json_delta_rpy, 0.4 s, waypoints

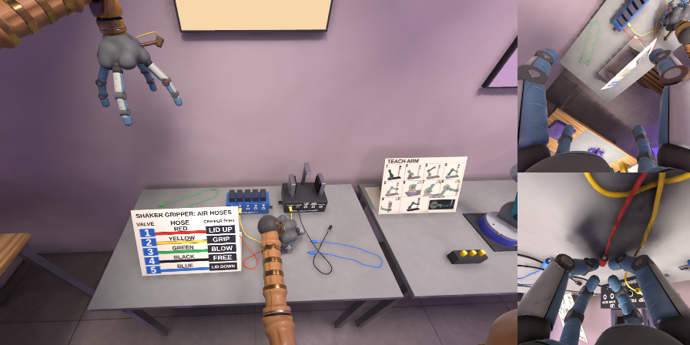R 655 -180 37, 36 -45 -82, 91 -1 40, 29, tips 0 -25 179, 25 0 179, 0 24 179, -25 0 179. L 765 336 657, 0 0 -100, 0 -100 0, 195, tips 0 110 179, 110 0 179, 0 -110 179, -110 0 179. Base. Camera 120 0 965, 72 -3 -70, -4 -100 0

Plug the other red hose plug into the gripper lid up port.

{"right": {"position": {"x": 1.0, "y": -1.5, "z": -5.5}, "rotation": {"roll": 0.0, "pitch": -0.3, "yaw": -7.4}, "thumb": {"thumb_x": 0.0, "thumb_y": -0.1, "thumb_z": 0.0}, "index": {"index_x": -0.7, "index_y": -0.1, "index_z": 0.2}, "middle": {"middle_x": 0.0, "middle_y": 0.1, "middle_z": 0.0}, "ring": {"ring_x": -0.1, "ring_y": 0.0, "ring_z": 0.0}}, "left": {"position": {"x": 0.0, "y": 0.1, "z": 0.0}, "rotation": {"roll": 0.0, "pitch": -0.1, "yaw": 0.0}}}
